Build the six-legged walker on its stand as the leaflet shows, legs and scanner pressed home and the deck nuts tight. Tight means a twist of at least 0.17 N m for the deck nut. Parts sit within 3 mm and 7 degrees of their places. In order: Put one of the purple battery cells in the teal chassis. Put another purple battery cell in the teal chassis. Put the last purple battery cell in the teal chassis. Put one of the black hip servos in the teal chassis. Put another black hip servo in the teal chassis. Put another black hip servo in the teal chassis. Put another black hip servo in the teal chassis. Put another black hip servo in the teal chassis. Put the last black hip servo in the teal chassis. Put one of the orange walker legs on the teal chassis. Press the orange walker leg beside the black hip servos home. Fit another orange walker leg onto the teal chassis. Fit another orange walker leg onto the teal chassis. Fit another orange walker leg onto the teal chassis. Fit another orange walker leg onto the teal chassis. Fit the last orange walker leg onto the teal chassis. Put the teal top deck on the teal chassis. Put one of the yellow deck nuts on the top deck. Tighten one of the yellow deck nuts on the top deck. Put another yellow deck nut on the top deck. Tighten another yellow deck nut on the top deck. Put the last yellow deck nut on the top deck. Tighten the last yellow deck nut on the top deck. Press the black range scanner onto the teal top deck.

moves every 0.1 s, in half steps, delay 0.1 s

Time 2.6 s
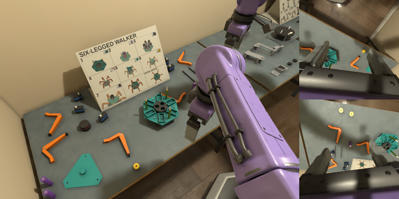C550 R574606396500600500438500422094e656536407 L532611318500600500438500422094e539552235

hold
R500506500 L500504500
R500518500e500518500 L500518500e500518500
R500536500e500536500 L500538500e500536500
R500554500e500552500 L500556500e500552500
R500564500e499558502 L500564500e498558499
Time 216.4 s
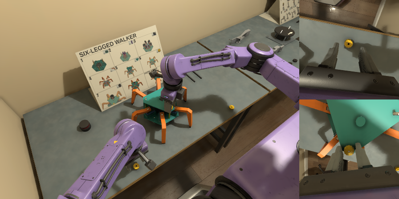C550 R517651365500600500547500588032e596606389 L482671314500600500417500444050e457593238

hold
R501500498500504500477
R501500498500514500500
R500500500500554500500e502482501
R501500498500598500500
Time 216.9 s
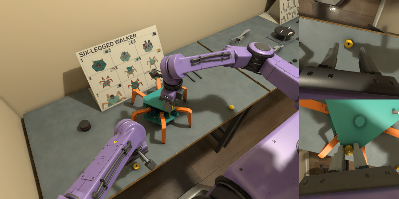C550 R517651365500600500551500586023e596605389 L482671315500600500417500444050e457593238

R501500498500630500500e504454499
R501500498500640500500
R501500498500642500500e503454497
R501500498500642500500
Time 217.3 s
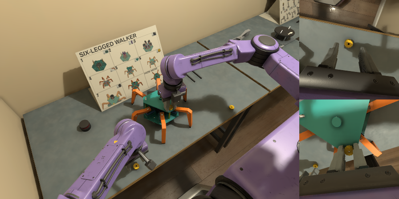C550 R517651365500600500596500528023e597598389 L482671314500600500417500445050e457593238

R500500500500642500500e499450491
R498500499501642498500
R498500499501642498500e497448484
R498500499501642498500
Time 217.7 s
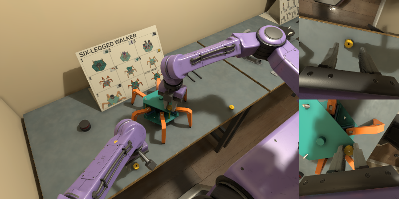C550 R517651365500600500584500446023e597589388 L482671314500600500417499445050e457592238

R498500499500644500500e496450482
R498500499500644500500
R497500501500644500500e494450475
R497500501500642500500
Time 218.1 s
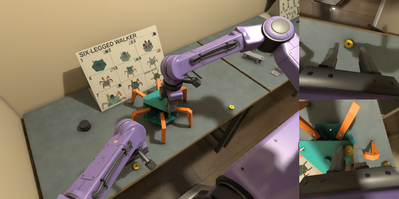C550 R517651365500600500513500401023e597580385 L482671314500600500417500444050e457592238

R497500501500642500500e492450468
R497500501501642498500
R497500503501642498500e488452462
R497500503501642498500
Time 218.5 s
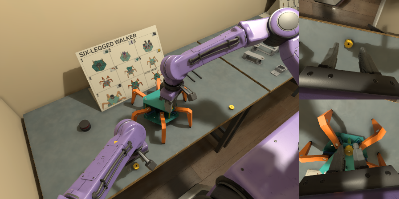C550 R517651365500600499434500425023e596570379 L482671314500600500417500444050e457592238

R497500503503642499500e486454455
R499500504503644499500
R499500504503644499500e485456446
R499498504503642499500
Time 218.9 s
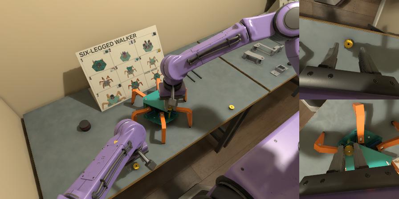C550 R517651365500600499400500502023e593562372 L482671314500600500417500444050e457592238

R499498502501642498500e481464440
R499498502501634498500
R499498502501596498500
hold
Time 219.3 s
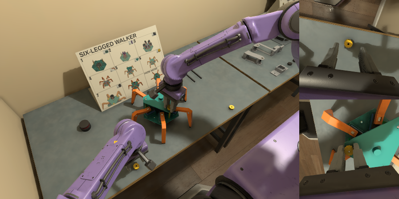C550 R517651365500600499434501575023e590555361 L481671314500600500417500444050e457592238

hold
hold
hold
R501498503500496500510
R501498503500486500509
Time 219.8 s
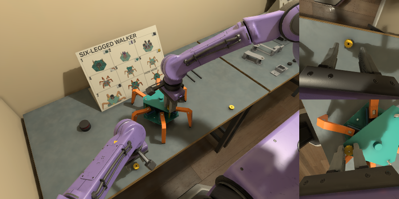C550 R517651365500600499444501583023e589554358 L482671314500600500417500444050e457592238

R499500502500446500500e509512529
R501502498500402500500
R501502498500370500500e517534559
R500500500500358500500
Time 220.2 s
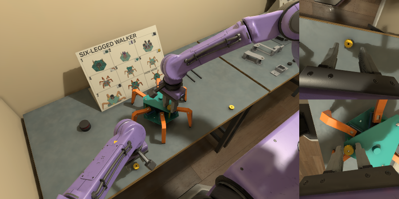C550 R517651365500600499424500565032e590556362 L482671314500600500417500444050e457592238

R502500501500356500500e517544559
R500500500500356500500
R500500500500356500500e515550554
R500500500500356500500
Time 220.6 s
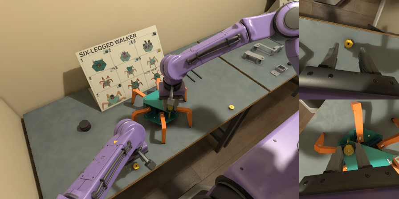C550 R517651365500600499401500485032e594563372 L482671314500600500417500444050e457592238

R500500500500358500500e513556547
R500500500500358500500
R500500500500358500500e510556537
R500500500500356500500
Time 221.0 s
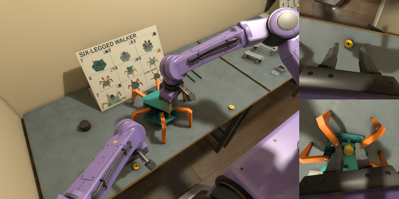C550 R517651365500600500447500415032e596572380 L482671314500600500417500444050e457592238

R500500500500356500500e506556530
R500502500500356500500
R500500500500358500500e505556523
R500500500500358500500
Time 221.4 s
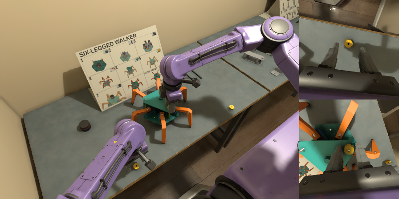C550 R517651365500600500531500405032e597581385 L482671314500600500417500444050e457592238

R500500500500358500500e502558518
R500500500500356500500
R500502500500356500500e500558513
R500502500500356500500
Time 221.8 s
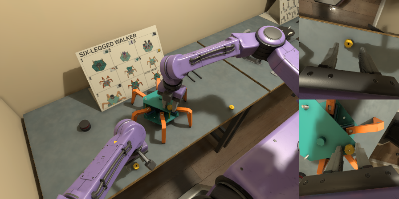C550 R517651365500600500593500462032e597591388 L482671314500600500417500444050e457592238

R502502501500356500500e500554506
R500500500500356500500e499554504
R501500498500358500500
R500498500500366500500e496548499
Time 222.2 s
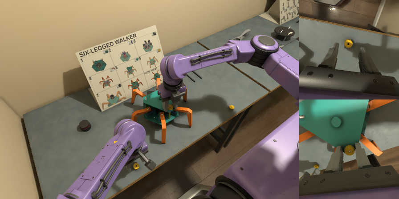C550 R517651365500600500589500546032e597600390 L482671314500600500417500445050e457593238

R500500500500406500500
R500500500500450500500
hold
hold
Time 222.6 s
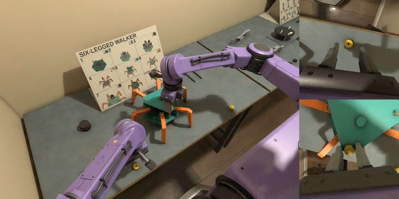C550 R517651365500600500545500590032e596606389 L482671314500600500417500444050e457592238

hold
R500500500500504500477
R500500500500516500500
R500500500500556500500e503486503
